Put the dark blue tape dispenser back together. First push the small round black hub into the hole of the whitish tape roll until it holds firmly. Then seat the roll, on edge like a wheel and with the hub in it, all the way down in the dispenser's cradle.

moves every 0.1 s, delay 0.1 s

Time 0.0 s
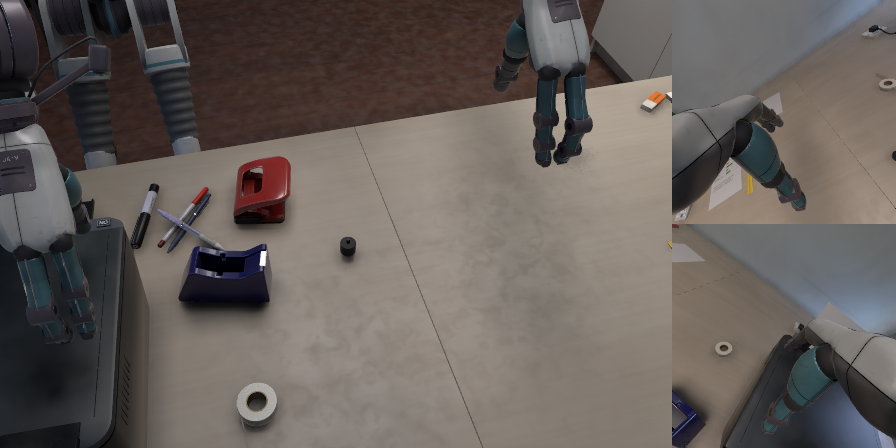C551 R427632338500600500524500403119t521487652i530630654m506630655e351660400 L559621391500600500476500597119t521514652i530370654m506370654e554597527

hold
R500496500e504498503 L500496500
R500487500499500500500e510492507 L500487500499500500500e498498498
R500476500e514484510 L500477500e497493497
R500469500e516477511 L500471500e498487496
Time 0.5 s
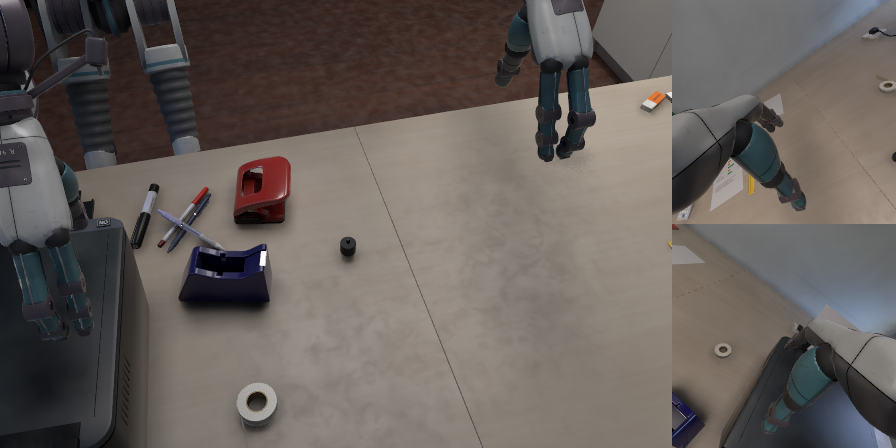C551 R427626338500600499524499403119t521487652i530630654m506630655e355657402 L559616391500600499476501597119t521514652i530370654m506370654e553596526

R500467500499500500500e515474511 L500467500e499479497
R500473500e511475512 L500473500e499478499
R500480500e507477514 L500479500500500500500e498479500
R500486500501500500500e506480518 L500486500e497481501
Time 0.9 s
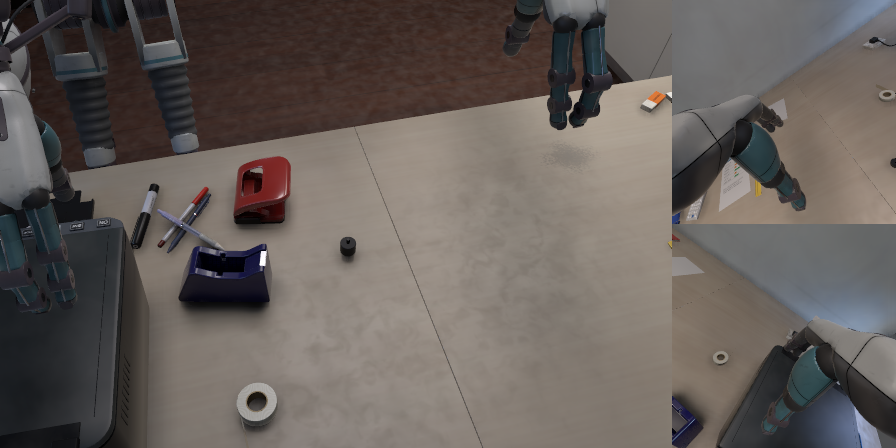C551 R427616338500600499524498403119t521487652i530630654m506630655e359649405 L559605391500600499476501597119t521514652i530370654m506370654e553589525

R501495501501500500500e505485521 L500493500501500500500e497485501
R500504501501500501500e504495517 L500503501
L500505500
R500502500
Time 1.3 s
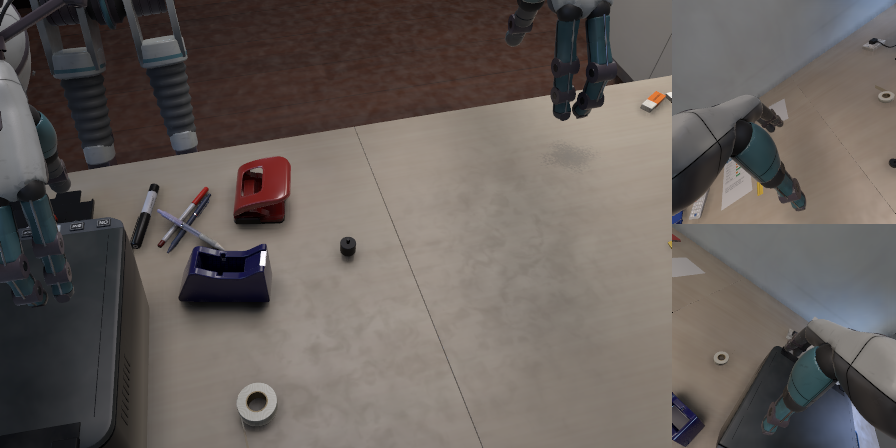C551 R427614338500600500524500403119t521487652i530630654m506630655e361643413 L559603392500600500476500597119t521514652i530370654m506370654e552583526

hold
hold
hold
Li499500500m500506500
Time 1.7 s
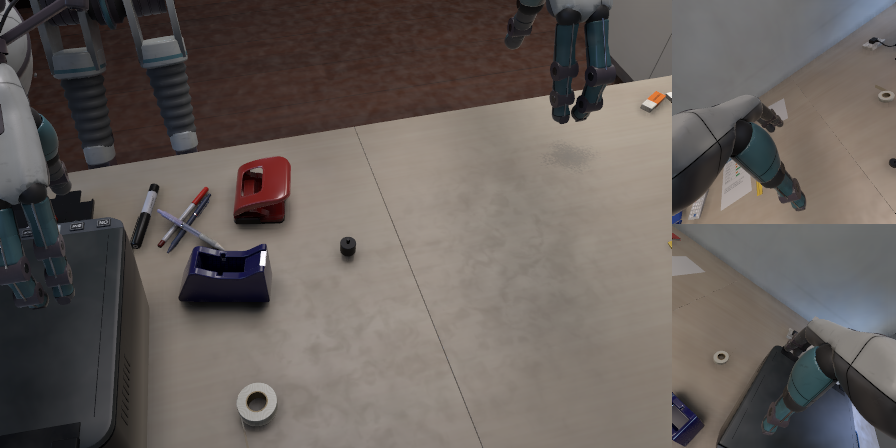C551 R427614338500600500524500403119t521487652i530630654m506630655e362643413 L559603391500600500476500597119t521514652i530370654m506370654e552584525

Li496500500m500535495
Li494500499m501565470
Li493500499m502563449
Lm503538447
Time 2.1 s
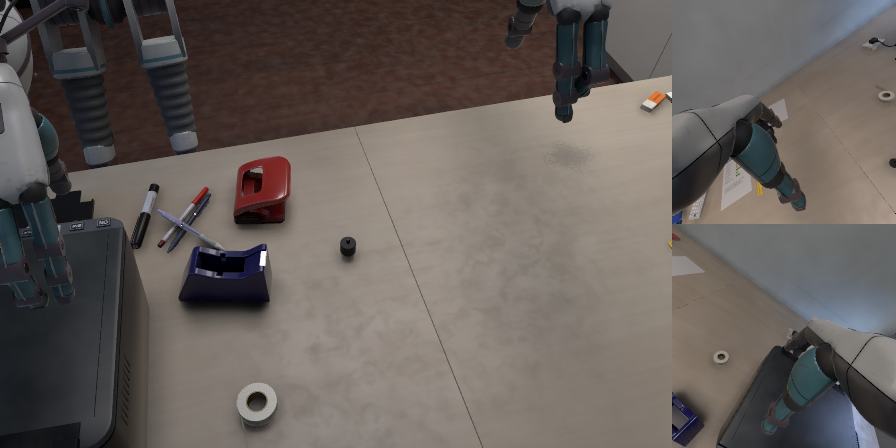C551 R427614338500600500524500403119t521487652i530630654m506630655e362643413 L559603391500600500476500597091t521514652i524371653m507433626e552584525

Lm502513467
hold
Lm500501496
hold
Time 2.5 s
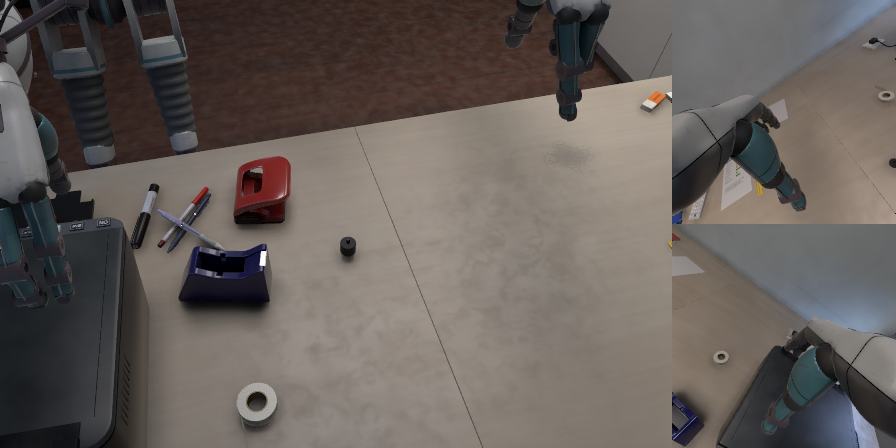C551 R427614338500600500524500403119t521487652i530630654m506630655e362643413 L559603391500600500476500597085t521514652i522370653m508446593e552584525

Ri499500500m500497500
Ri497500500m500476497
Ri494500500m501442479
Ri493500499m502432450
Rm502452445
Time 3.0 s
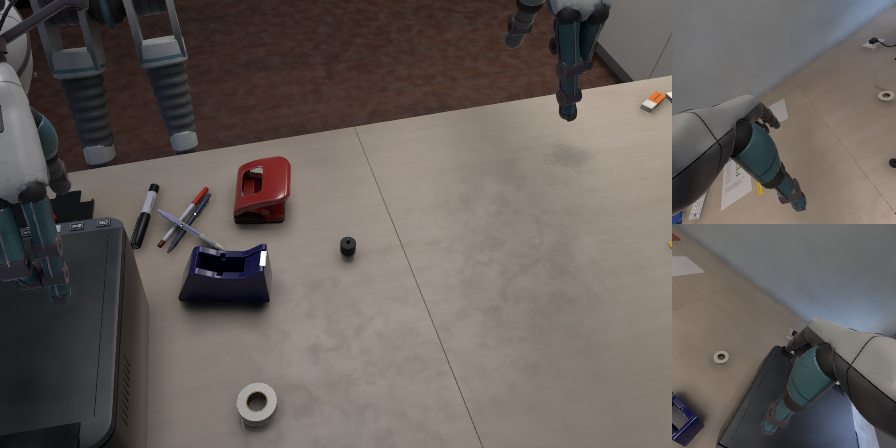C551 R427614338500600500524500403094t521486652i524628653m507573633e362643413 L559603391500600500476500597085t521514652i522370653m508446593e552584525

Rm502481461
hold
Rm500500495
Rm500500498
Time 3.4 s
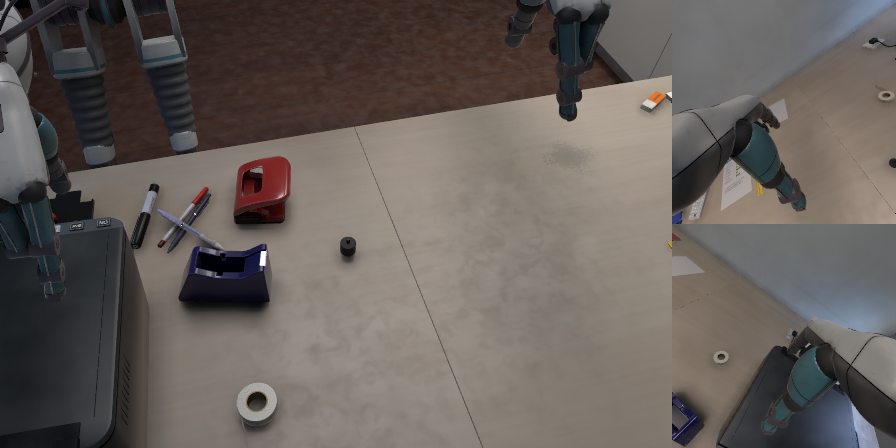C551 R427614338500600500524500403083t521486652i522625654m508554593e362643413 L559603391500600500476500597085t521514652i522370653m508446593e552584525

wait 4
L495506500500503500500t500497501i500510502
L489513499500507500500t500494501i500514502
L481521498500512500500t500491501i500515501
L476525498500515500500t500490500i500512500
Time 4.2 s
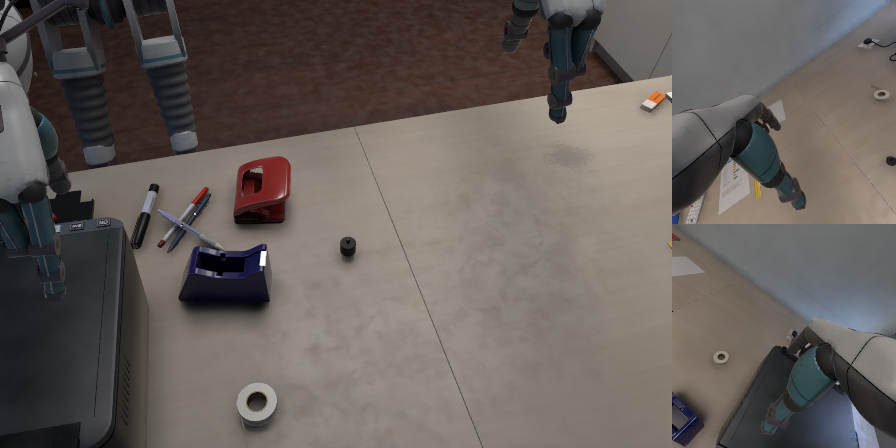C551 R427614338500600500524500403083t521486652i522625654m508554593e362643413 L557606391500600500481500598078t522511653i522379654m508446593e551585526

L471530497500517500500t500489500i500510500
L469532496500518500500t500489500i500510500
L468534497500519501500t500489500i500511500
L467534498500519501500t500489500i500511500
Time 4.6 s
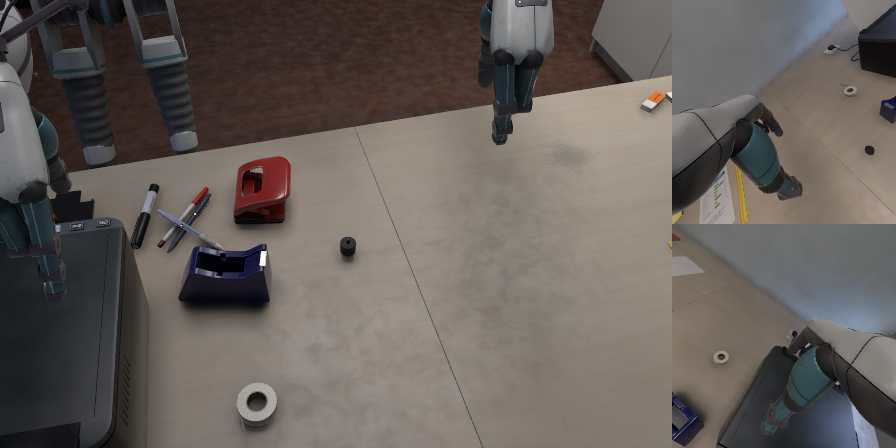C551 R427614338500600500524500403083t521486652i522625654m508554593e362643413 L546617390501600500503500600057t522498653i522394654m508446593e549590526

L467534499500519501500t500489500i500511500
L467533499500519500500t500489500i500505500
L467533498500518500500t500489500i500504500
L468533497500518501500t500499500
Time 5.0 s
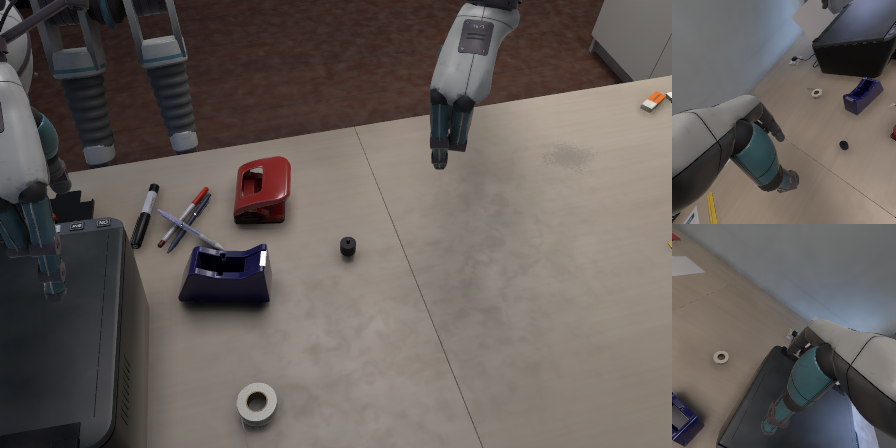C551 R427614338500600500524500403083t521486652i522625654m508554593e362643413 L533631390501600500530500595038t522484653i522406654m508446593e547596524

L469533497500519501500t500491499i501513498m500500497
L470532498500519501500t499500500i500501500m500499500
L469532498500519500500t500496500m500500501
L469532499500518500500t500493500i500503500m500500501
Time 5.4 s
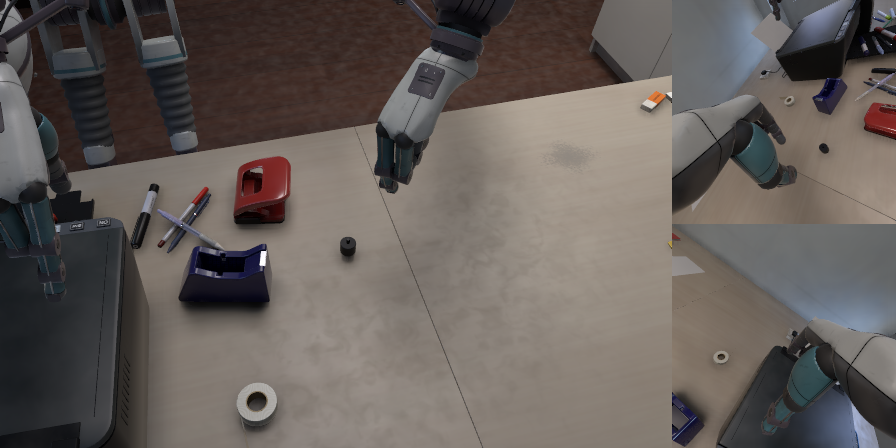C551 R427614338500600500524500403083t521486652i522625654m508554593e362643413 L518646388500600500557500582028t521477653i522412654m508446592e543606518

L469533499500518501500t500498500i499498500m500500501
L471535499500517501500i500498500
L478537498500513500500
L486537498500507500500
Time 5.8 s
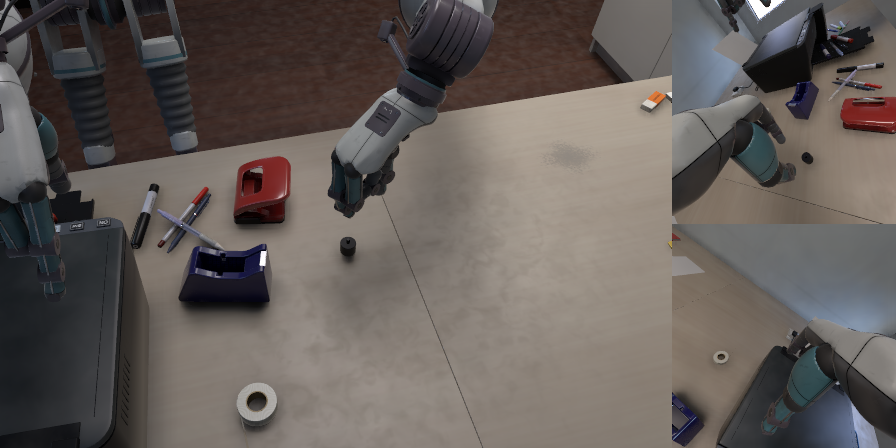C551 R427614338500600500524500403083t521486652i522625654m508554593e362643413 L507658388500600500574500568026t521474653i522410654m508446593e540612514

L494530499500503500500
L498522500
L500511500
L500505501
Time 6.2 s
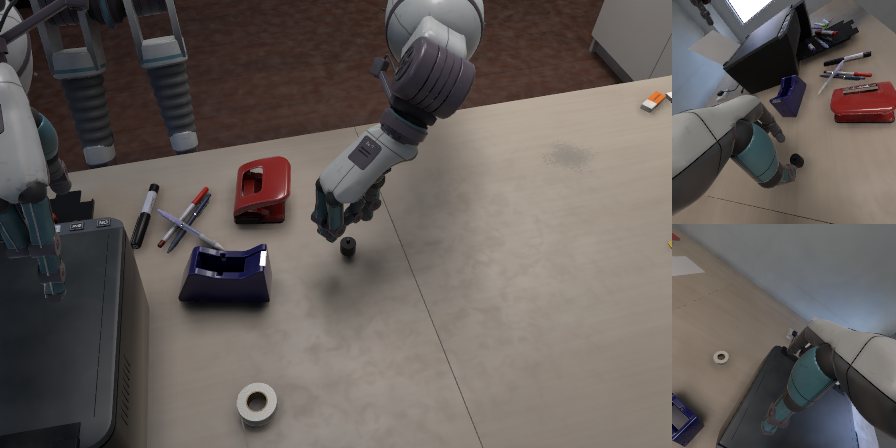C551 R427614338500600500524500403083t521486652i522625654m508554593e362643413 L504671387500600500578500562027t521475653i522409654m508446593e536618512

hold
L500500500
hold
L500504499
L499511499
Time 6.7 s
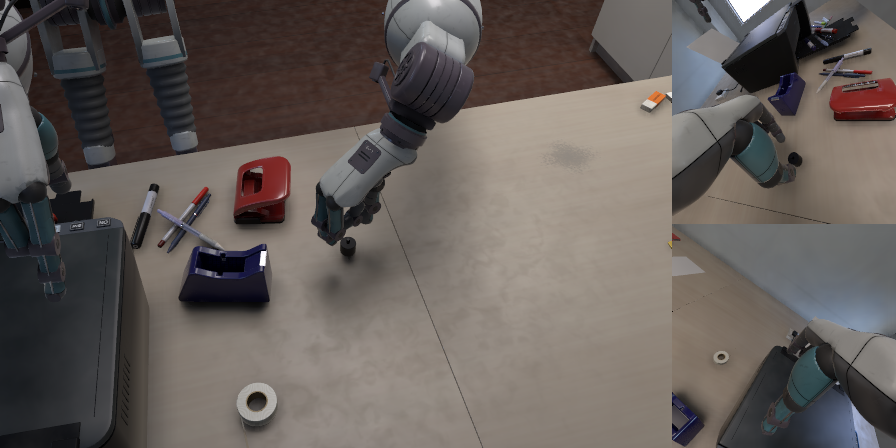C551 R427614338500600500524500403083t521486652i522625654m508554593e362643413 L504672387500600500578500563027t521475653i522409654m508446593e536618512

L499516499
L500518499
L501516499
L500515500
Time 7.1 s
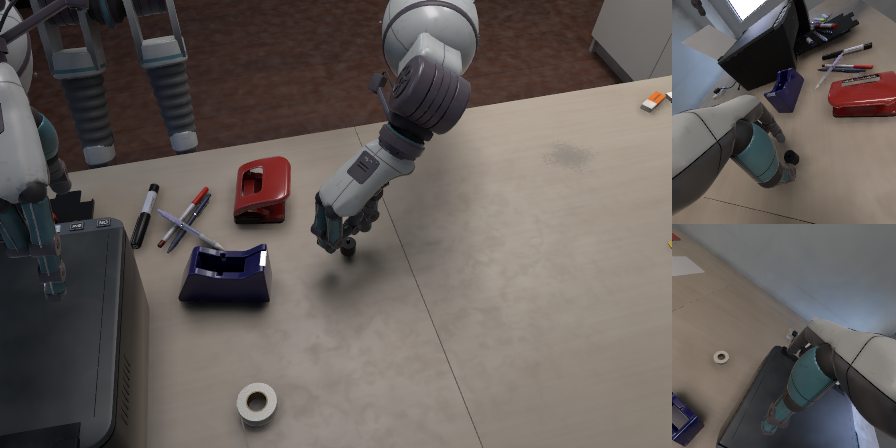C551 R427614338500600500524500403083t521486652i522625654m508554593e362643413 L503677387500600500578500563028t521475653i522409654m508446593e534620512

L500511500
hold
hold
hold
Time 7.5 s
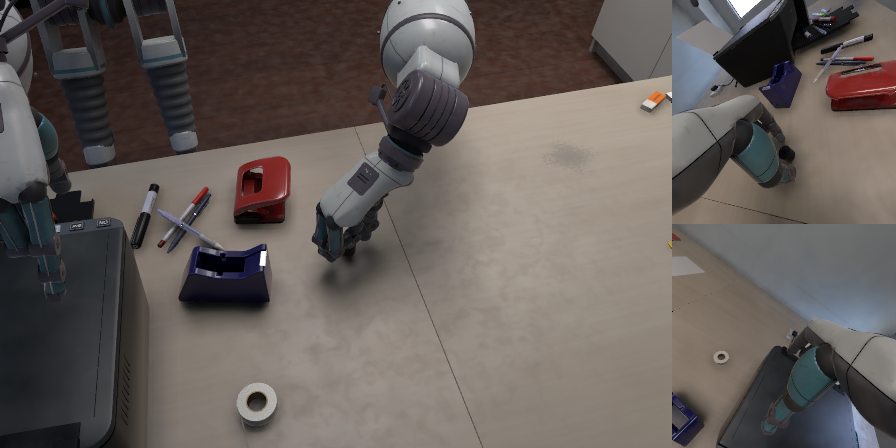C551 R427614338500600500524500403083t521486652i522625654m508554593e362643413 L504682387500600500578500563028t521475653i522409654m508446593e533622512

Lt500497500i500502500
Lt500496500i500504500
Lt500496500
Lt500496500i500503500
Li500503500
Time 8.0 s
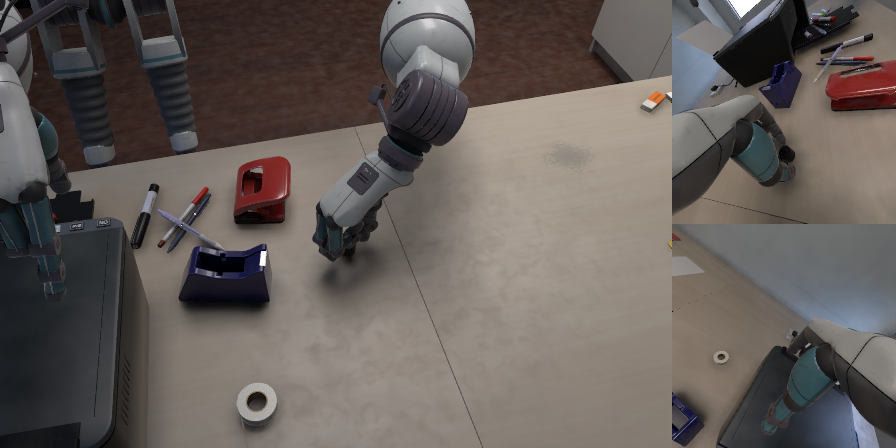C551 R427614338500600500524500403083t521486652i522625654m508554593e362643413 L504682387500600500578500563021t521471653i522412654m508446593e533622512

Lt500497500i500503500
Lt500497500i500503500
Lt500497500i500503500
Lt500497500i500503500
Lt500497500i500503500
Lt500497500i501503500
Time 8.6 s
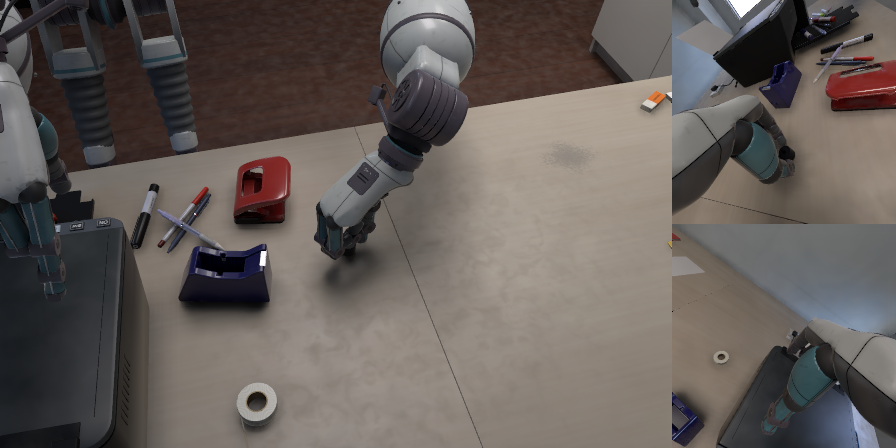C551 R427614338500600500524500403083t521486652i522625654m508554593e362643413 L504682387500600500578500563015t522466653i523417654m508446593e533622512

Lt500497500i501504500
Lt500497500
Lt500497500i500503500
Lt500499500i500501500
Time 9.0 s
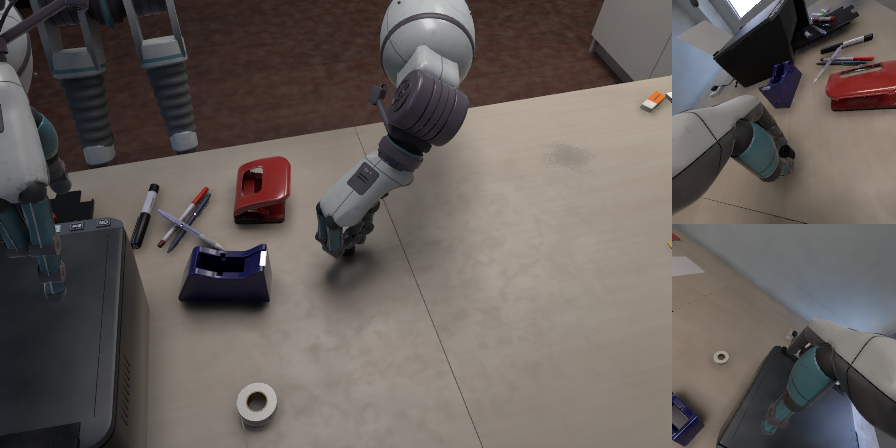C551 R427614338500600500524500403083t521486652i522625654m508554593e362643413 L504682387500600500578500563010t522463653i524420655m508446593e533622512

Lt500496499i500504499m500500497
Lt501492498i501508498m500501496
Lt501491497i501509497
Lt500490498i501510498m500500496
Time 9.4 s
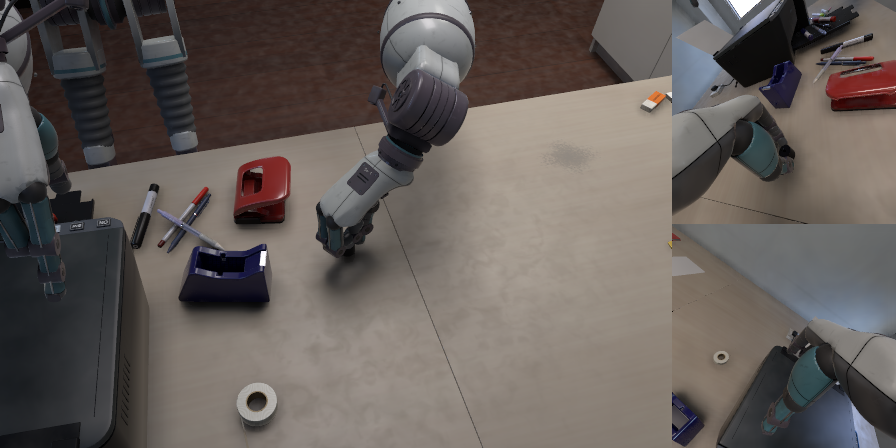C551 R427614338500600500524500403083t521486652i522625654m508554593e362643413 L504682387500600500578500563008t522462653i524421654m508446590e533622512

L500499500m500500496
L499491498499502500500t501490498i501509498m500500496
L498481495498503499500m500500496
L496470490496506498500m500500496
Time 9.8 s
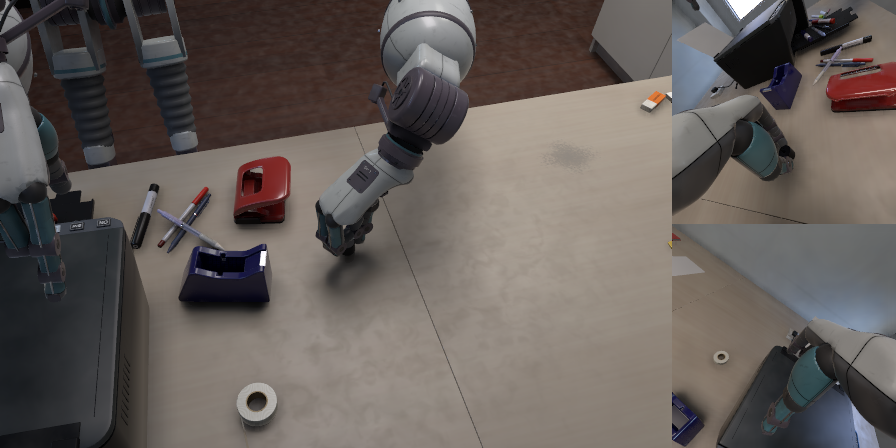C551 R427614338500600500524500403083t521486652i522625654m508554593e362643413 L503678386501600498579500561008t521462653i523421655m509446585e534621511

L492464485495508498500
L487464475494509497500m500500496
L482470466494509497500
L478476459494509498500
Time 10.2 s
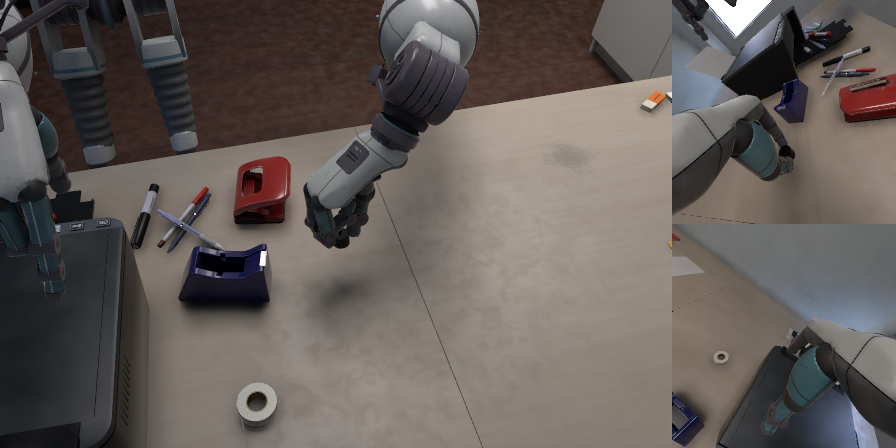C551 R427614338500600500524500403083t521486652i522625654m508554593e362643413 L500666379504600491585501552008t521462653i523421655m509446581e535619506

L477479456494510498500m500498498
L476483455494510497500
L476487455493509497500
L476496455493509497500
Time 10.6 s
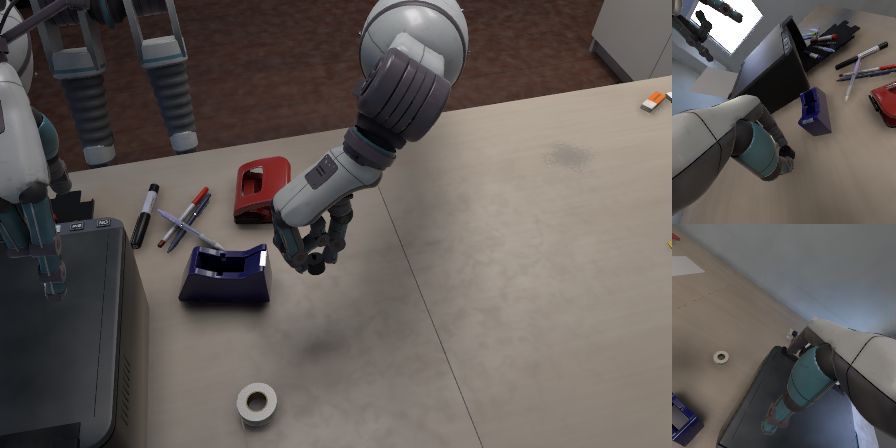C551 R428614338500600500524500403083t521486652i522625654m508554593e362643413 L490658360505598483592502540009t521462653i523421655m509444578e531623487

L475504454493509497500
L475511454494509497500
L476514456494509497500
L477516457493509497500
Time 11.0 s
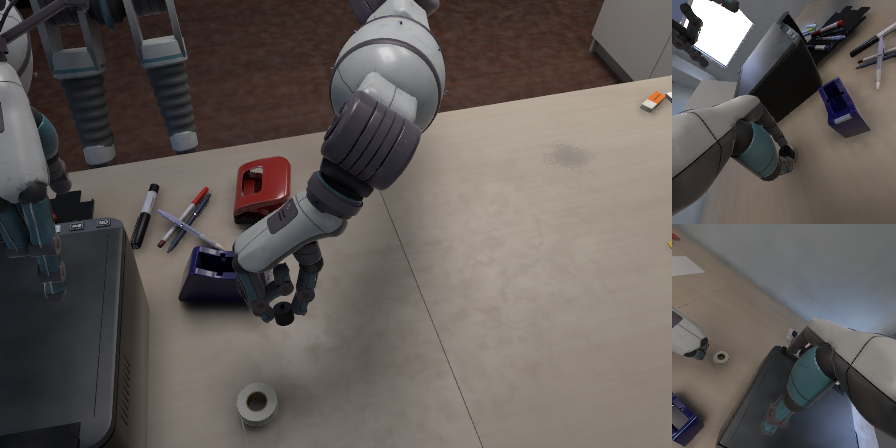C551 R427614338500600500524500403083t521486652i522625654m508554593e362643413 L480660341506596474596501528009t521462653i523421655m509444578e522626469

L479518459493509497500
L483521467494507498500
L489524477496504499500
L495524490498502499500
